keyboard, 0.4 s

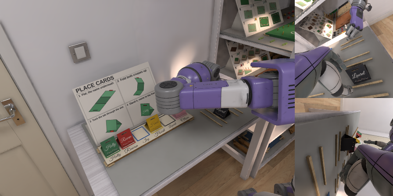R 481 660 904, -52 50 69, -78 4 -62, 0, tips 22 44 81, 17 47 124, 6 44 74, -10 40 66. L 298 609 800, -4 100 -4, -66 -6 -75, 46, tips 15 -17 124, 21 -77 125, 4 -78 126, -13 -78 121. Base. Camera 1531, -5 58 81, 100 9 0

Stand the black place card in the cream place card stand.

L> d32 f27 w5 e9
